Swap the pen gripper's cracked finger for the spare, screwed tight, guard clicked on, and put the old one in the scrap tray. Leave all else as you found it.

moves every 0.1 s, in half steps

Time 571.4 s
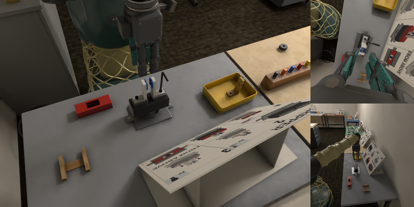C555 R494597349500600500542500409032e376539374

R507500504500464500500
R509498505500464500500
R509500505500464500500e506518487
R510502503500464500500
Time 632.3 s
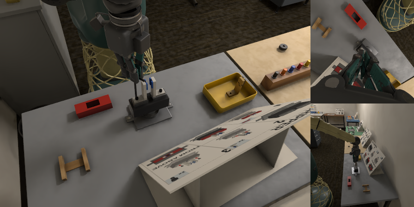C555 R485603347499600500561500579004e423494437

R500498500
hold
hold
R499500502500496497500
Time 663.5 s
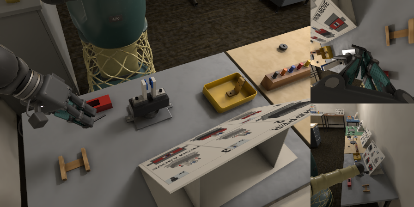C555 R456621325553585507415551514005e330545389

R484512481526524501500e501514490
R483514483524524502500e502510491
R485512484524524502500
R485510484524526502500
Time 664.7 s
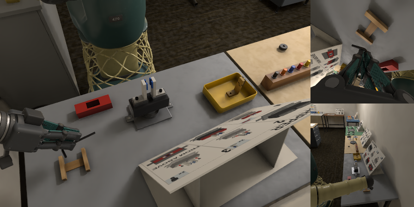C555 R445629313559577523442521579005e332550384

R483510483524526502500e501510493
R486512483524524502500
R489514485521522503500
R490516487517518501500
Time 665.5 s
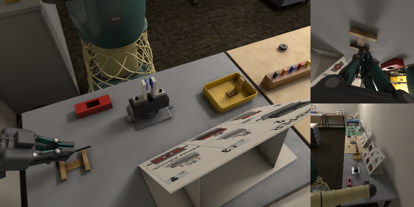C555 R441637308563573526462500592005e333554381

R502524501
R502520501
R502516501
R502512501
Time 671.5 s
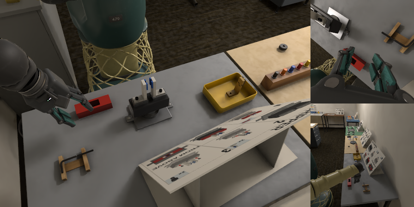C555 R445628335528595517428532439053e329551386

R506504518492466503500e506506492
R506504518492466503500e508502494
R506502518490466505500e510498495
R506502518489466504500
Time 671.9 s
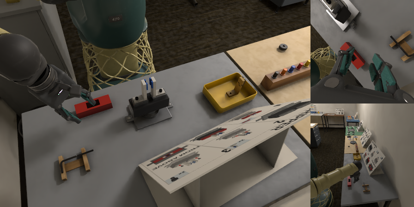C555 R446629338521596517443526422053e330551385

R504504520492466503500
R503504518492466503503
R504504517492466503500
R506502518492466503500
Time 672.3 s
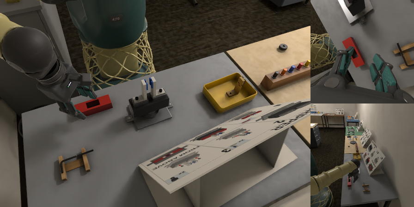C555 R447630342514598514467518407056e332550384

R506502518492466503500e508500494
R506504518490466505500e505502494
R506506518492466503500
R506504518492466503500
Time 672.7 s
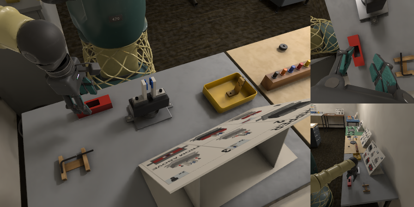C555 R448631346508599511492511401056e334550383

R504502517492466503500
R506502518492466503500
R504504520492466503500
R504504517489466504500
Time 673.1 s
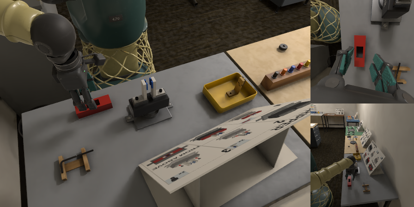C555 R449632349504600507514506401056e336549383

R504506517492470503500e503504497
R504510514493476502503
R502518510496482502500
R502518507497488500500
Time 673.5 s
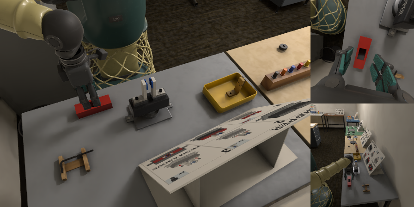C555 R450634353501600501535500406059e336550382

R502518504499494502500
R500518500
hold
R502502501
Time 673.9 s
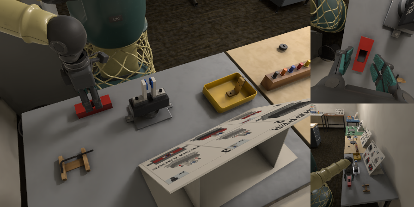C555 R450638353500600500538500408059e337551381

hold
hold
R500504500
R500508500
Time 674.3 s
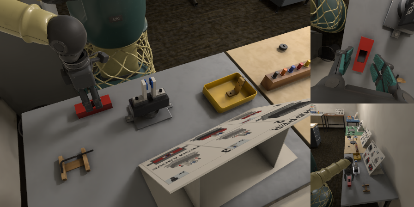C555 R450638353500600500538500408059e337551381

hold
hold
hold
R502506501500500500497
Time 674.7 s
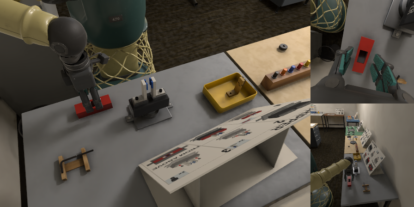C555 R450639353500600500538500408059e337551381

R500512500500500500495
R500520500
R498524499
R500526500498498499500e498516490
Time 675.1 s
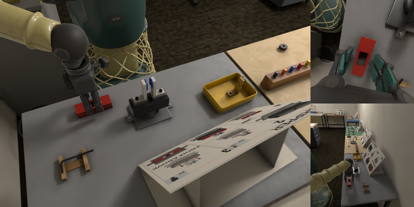C555 R450643353500600500539500408058e338552380

R500526500
R500522500500500500496
R500516500
hold
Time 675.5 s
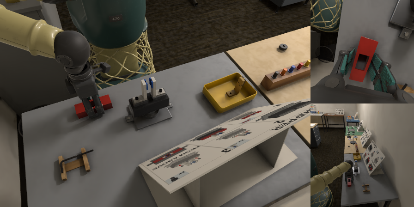C555 R450648353500600500539500408050e338554378

hold
R500500500498500499460
R500500500500500500460
R500500500500500500462
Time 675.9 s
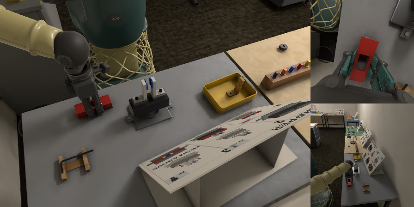C555 R449648353500600500539500408037e338554378

hold
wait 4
R502494501
R502488501
R500482500
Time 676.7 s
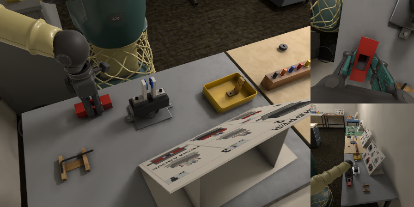C555 R449647353501600500539499408037e337554379

R500478500
R503466500
R506456500e498490509
R510448501
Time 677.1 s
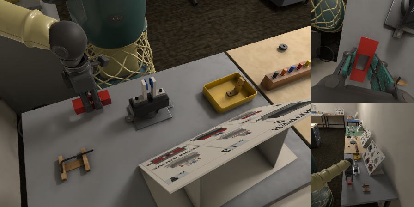C555 R450640353501600499539499408037e337551381

R511446499
R514438499
R518432500e512476508
R520430501e513478506
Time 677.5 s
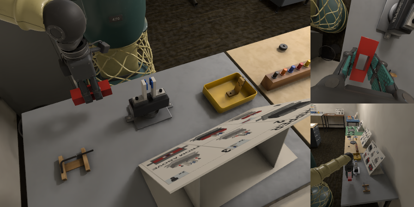C555 R452629352501600500539499408037e339546383

R518432497
R518430497
R520430498
R525438498e525478505
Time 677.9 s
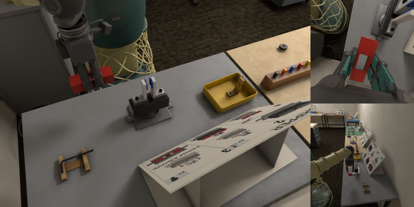C555 R456613352501600500539499408037e342540385

R533450499
R543464499502500501500
R551474499
R562486498
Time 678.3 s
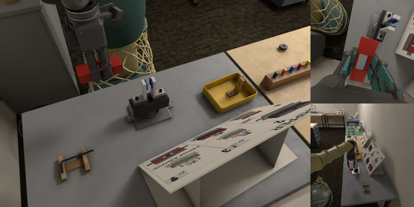C555 R465603352500600500539500408037e351536385

R565496498e558490484
R568498497e560494482
R568498497e560494485
R568496497e562492489
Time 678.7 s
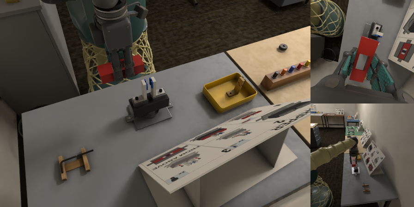C555 R480602351500600500539501408037e364534381

R565496498e560494491
R558500497e553498490
R548506499
R535512499
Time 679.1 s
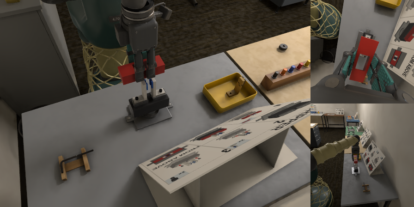C555 R492602350500600500539500408037e377533379

R524518499
R511524499
R504528501
R500528503
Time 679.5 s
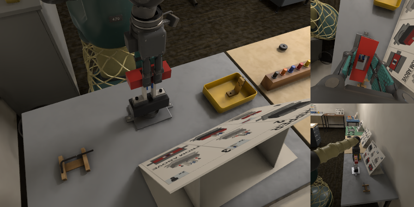C555 R496607350500600500539500408037e380534378

R500528503
R500524500e498512490
R500520500
R500516500
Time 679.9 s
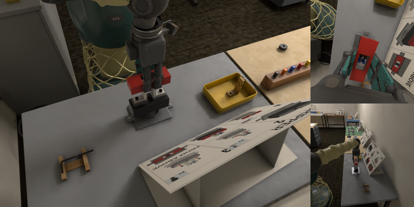C555 R496613350500600500539500408037e380536376

R500510500
hold
R500500500
hold
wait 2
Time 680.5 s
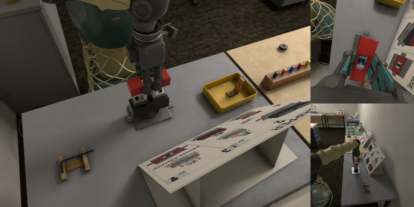C555 R496614350500600500539500408037e380536376

R499502502
R499504502
R500504500
R502506501
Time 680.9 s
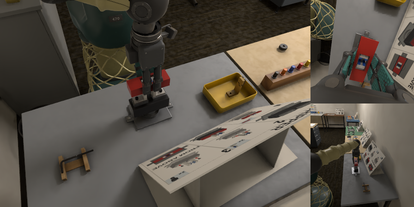C555 R495615350500600500539500408037e380536376

R502508501
R500508500
R500510500
R499512502
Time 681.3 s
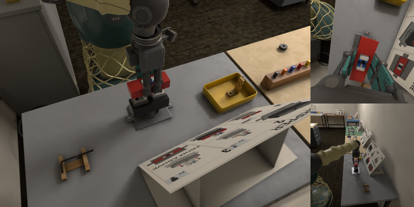C555 R495617350500600500539500408037e380537375

R499514502
R500516500
R500518500
R502520501e498512493
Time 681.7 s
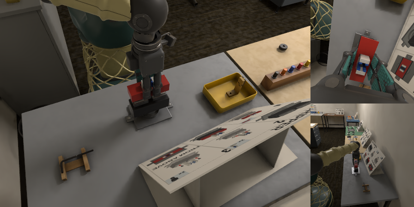C555 R495621350500600500539500408037e380538375

R502520501498500499500
R502518501
R500512500
R500508500
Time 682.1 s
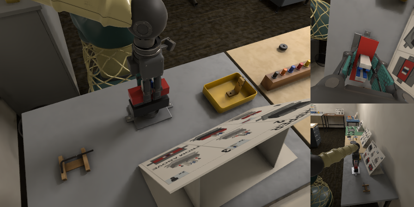C555 R495624350500600500539499408037e380540374

R500504500
hold
R502500501
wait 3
R501500498
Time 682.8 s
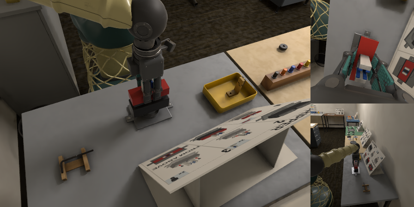C555 R495625350501600500539499408037e381540374

R501502498
R500504500
R500506500
R500506500
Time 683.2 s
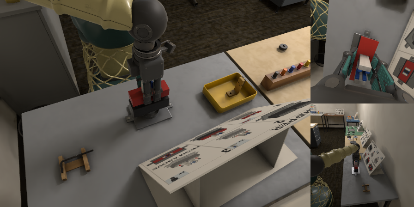C555 R495626350501600500539499408037e381540373

R500508500
R500508500
R499506502
R502506501
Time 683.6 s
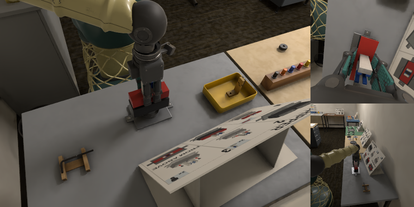C555 R495628350501600500539499408037e381540373

R502506501
R500506500
R500504500
R500504500
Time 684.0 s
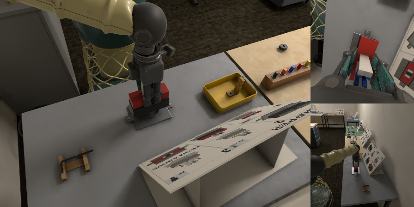C555 R495629350501600500539499408037e381541373

R502504501
R502506501
R500508500
R501508498
R501510498
hold
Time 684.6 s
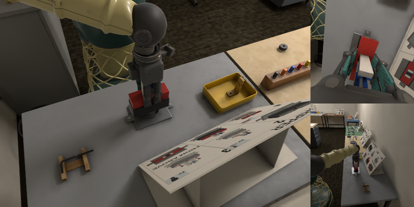C555 R495629350501600499539499408037e381541373

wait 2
R501508498
R501504498
R501502498
R501498498e498506496
hold
R501496498
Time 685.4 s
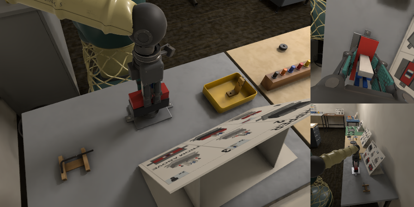C555 R495629350501600499539499408037e381541372

R501494498
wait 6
R501494498502500501519
hold
hold
hold
hold
hold
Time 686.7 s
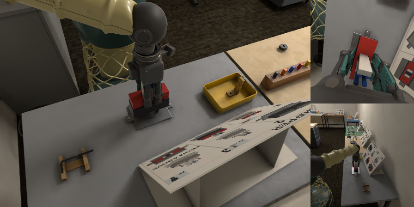C555 R495629350500600500539499408047e381541372

hold
hold
hold
hold
R499492502
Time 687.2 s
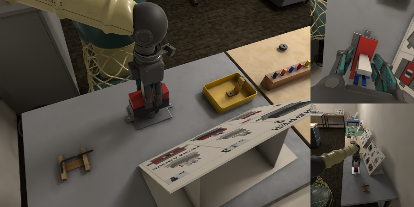C555 R495628350500600500539500408056e381541372

R499482502500500500505
R502470501
R502462501498500499509
R502454501e494486510
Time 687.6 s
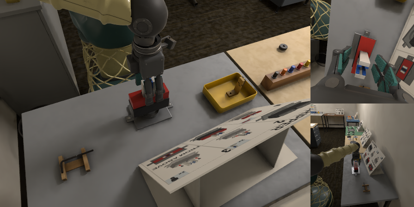C555 R495622350501600499539499408067e380539374

R500446500500500500505e494486510
R500444500e495484512
R499444502500500500506e497482513
R492446503e490484515
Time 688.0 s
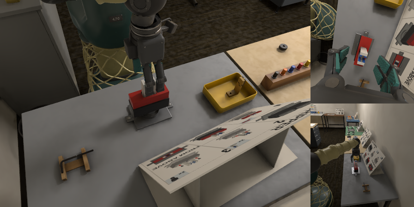C555 R495611350501600500539499408078e379535377

R482452506500500500505e483486514
R471458507
R460462510502500501504
R447470513
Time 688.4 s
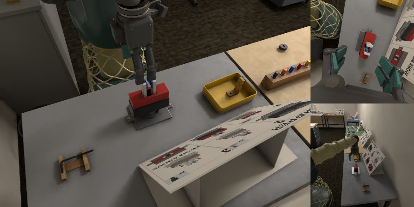C555 R488601352501600500539500408088e373532380

R440474512500500500505
R436476516e436498519
R435474518500500500505e436502519
R436476516e438502521
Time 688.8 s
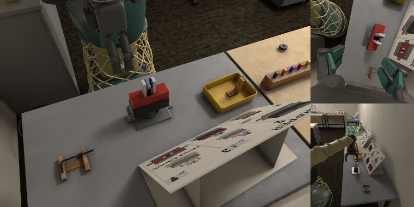C555 R476596355501600499539499408098e359532385

R437476515500500503504e441502520
R437474515
R438476518502500501505
R436476519
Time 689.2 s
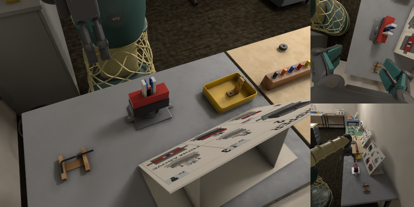C555 R462591358501600500539499408107e346532390

R438476518500500500504
R446478514e451512521
R456480512
R469486508
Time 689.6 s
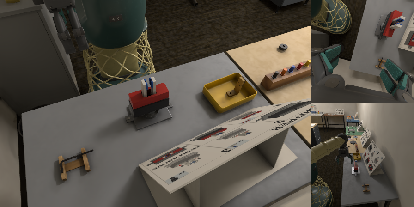C555 R449586362501600499539499408111e334534396

R478490507
hold
R497498500
hold
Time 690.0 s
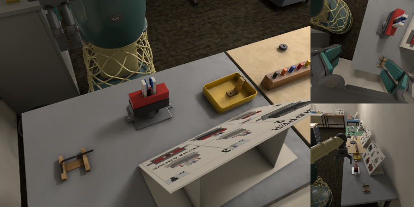C555 R447585362501600499539499408111e331535397

hold
R502500501
hold
hold
